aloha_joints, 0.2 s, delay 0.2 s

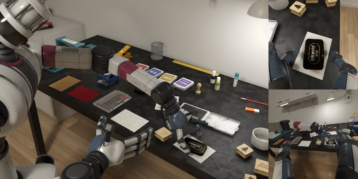R joints 140 94 62 128 -10 -26 12, 561 -231 273, 50 86 -7, 86 -51 -10, 126, tips 0 -75 145, 23 74 147, 0 74 147, -23 74 147. L joints 108 8 83 55 78 42 -76, 848 -40 32, 51 -37 -77, -63 -78 -4, 91, tips 0 61 144, 23 -102 130, 0 -48 147, -23 -100 132. Torso joints 83. Camera 522 -868 795, 9 85 -52, 99 -10 0
[1.888, 0.136, 1.450, 0.966, 1.358, 0.734, -1.324, 0.73, 0.000, 0.061, 0.144, 0.023, -0.102, 0.130, 0.000, -0.048, 0.147, -0.023, -0.100, 0.132, 2.440, 1.638, 1.081, 2.230, -0.173, -0.448, 0.203, 1.00, 0.000, -0.075, 0.145, 0.023, 0.074, 0.147, 0.000, 0.074, 0.147, -0.023, 0.074, 0.147, 0.083]

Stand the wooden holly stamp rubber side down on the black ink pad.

[1.949, 0.371, 1.452, 1.328, 1.340, 0.717, -1.303, 0.63, 0.000, 0.052, 0.146, 0.023, -0.103, 0.129, 0.000, -0.047, 0.147, -0.023, -0.102, 0.129, 2.440, 1.638, 1.080, 2.230, -0.172, -0.447, 0.202, 1.00, 0.000, -0.075, 0.145, 0.023, 0.074, 0.147, 0.000, 0.074, 0.147, -0.023, 0.074, 0.147, 0.084]
